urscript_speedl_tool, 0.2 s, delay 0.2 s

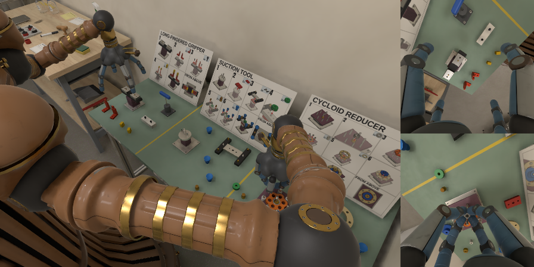R 213 788 475, 0 100 0, 91 0 -41, 10, tips 0 -14 179, 13 0 179, 0 16 179, -16 0 179. L -416 686 1018, 0 100 0, 59 0 -81, 195, tips 0 110 179, 110 0 179, 0 -110 179, -110 0 179. Base. Camera 900, -4 73 68, 100 6 0

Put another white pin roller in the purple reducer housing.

speedl(in_tool([0.000, -0.001, 0.002, 0.00, 0.00, 0.00]), a=5) # right
rq_move(255) # right
set_thumb([0.000, 0.000, 0.000]) # right
set_index([0.000, 0.000, 0.000]) # right
set_middle([0.000, 0.000, 0.000]) # right
set_ring([0.000, 0.000, 0.000]) # right
speedl(in_tool([0.000, 0.000, 0.000, 0.00, 0.00, 0.00]), a=5) # left
rq_move(0) # left
set_thumb([0.000, 0.000, 0.000]) # left
set_index([0.000, 0.000, 0.000]) # left
set_middle([0.000, 0.000, 0.000]) # left
set_ring([0.000, 0.000, 0.000]) # left
set_base([0.000, 0.000, 0.00])
